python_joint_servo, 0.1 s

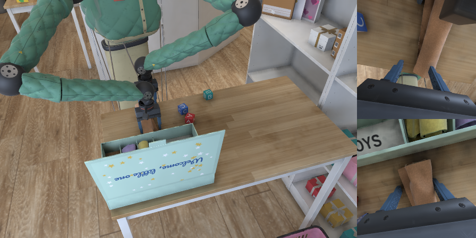R joints 73 39 -113 120 -126 70 101, 558 -100 18, 10 -2 -99, -16 -99 0, 78. L joints 88 13 -128 127 58 -61 116, 415 -57 57, 3 -4 -100, -15 -99 4, 66. Torso joints 836. Base. Camera 1492 -335 962, -67 28 -68, 42 91 -4
right.servo_j([1.278, 0.679, -1.968, 2.092, -2.203, 1.227, 1.757])
right.gripper.move(0.078)
left.servo_j([1.528, 0.226, -2.238, 2.223, 1.016, -1.063, 2.016])
left.gripper.move(0.066)
torso.move(0.836)
base.move(0.000, 0.000, 0.000)

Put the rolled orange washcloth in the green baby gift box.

left.servo_j([1.527, 0.188, -2.230, 2.216, 1.000, -1.113, 2.053])
left.gripper.move(0.078)
